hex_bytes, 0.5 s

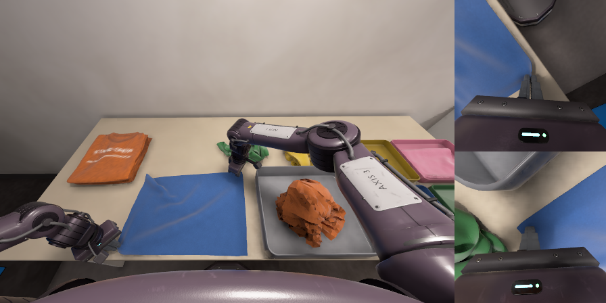R 46 675 420, 0 100 0, -50 0 -87, 0. L -405 657 112, 2 100 0, -67 1 -74, 3. Base. Head 0 50. Camera 689, -1 77 64, 100 1 0

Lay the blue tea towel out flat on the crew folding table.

81C7EA80C7FC7F2817FFF82487686D7D47CF81CF35800800800800800
